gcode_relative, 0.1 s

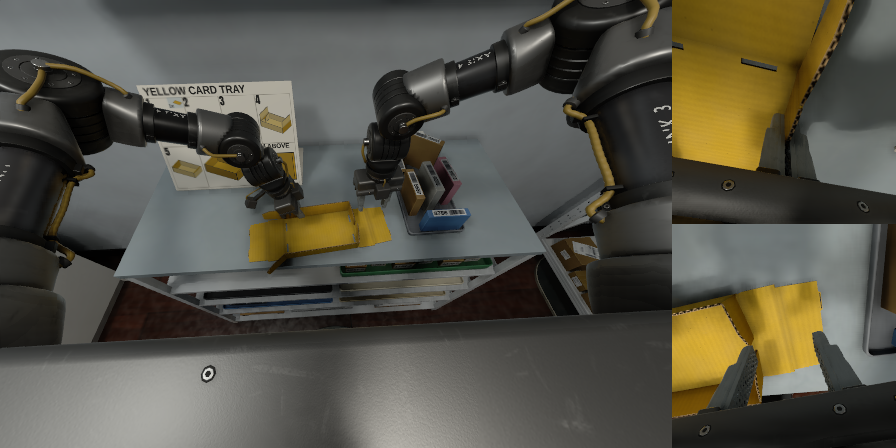R 485 -123 85, 0 0 -100, 13 -99 0, 56. L 511 85 21, 4 -28 -96, 99 12 1, 2. Base. Head -3 58. Camera 116 -4 582, 53 -3 -85, -5 -100 0

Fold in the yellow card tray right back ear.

T2 G91 G1 X0.0 Y0.0 Z0.0 A0.0 B0.0 C0.0 S0.3
